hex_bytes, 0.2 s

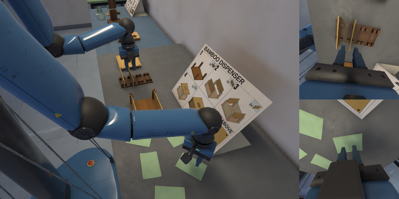R 163 607 317, 0 100 0, 86 0 -51, 22. L -104 542 815, 0 100 -1, 96 0 29, 26. Base. Camera 657, 0 69 72, 100 0 0

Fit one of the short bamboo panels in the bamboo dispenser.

800800800800800800C548F0821872800800800B9B800800800
